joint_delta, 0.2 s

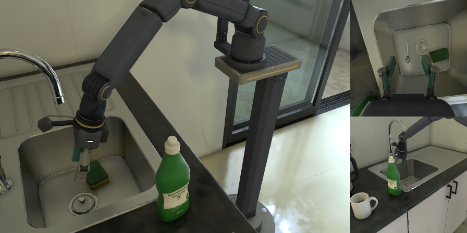R joints -14 59 7 65 -22 39 38, 714 157 911, 34 -4 -94, -12 -99 0, 64. Camera 742 760 1473, -35 -72 -59, -90 44 -1

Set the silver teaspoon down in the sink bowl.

R495470504499507532496532
